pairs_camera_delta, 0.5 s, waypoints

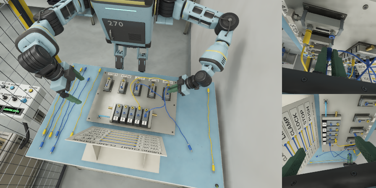R -265 -20 676, 36 45 82, -9 -86 51, 110. L 178 -25 960, -71 26 65, -16 84 -51, 11. Base. Camera 911, 1 -51 -86

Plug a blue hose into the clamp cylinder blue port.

R: position x=+0 y=+0 z=+0 | L: position x=+1 y=+10 z=+15 rotation rx=+0.0 ry=-0.1 rz=+0.7 grip=-11 | base forward=+0 left=+0 turn_left=+0.0
